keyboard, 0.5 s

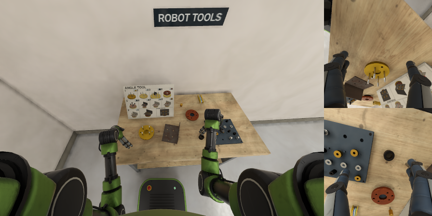R 357 733 377, 1 100 0, -93 1 -36, 126, tips 0 -75 146, 12 74 147, -12 73 147. L -261 749 319, 22 97 13, -50 0 86, 126, tips 0 75 145, 12 -74 147, -12 -74 147. Base. Head 0 52. Camera 846, 0 78 62, 100 0 0

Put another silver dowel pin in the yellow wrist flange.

R> a113 w20 q8
